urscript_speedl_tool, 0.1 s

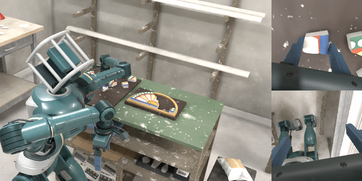R -57 828 920, 0 100 0, -20 0 -98, 110. L -128 1103 1940, 0 100 0, 66 0 75, 48. Base. Camera 1965, 4 50 87, 100 -8 0

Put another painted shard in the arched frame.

speedl(in_tool([0.000, 0.000, 0.000, 0.00, 0.00, 0.00]), a=5) # right
rq_move(0) # right
speedl(in_tool([-0.102, 0.025, -0.127, 0.00, 0.01, 0.69]), a=5) # left
rq_move(167) # left
set_base([0.000, 0.000, 0.00])
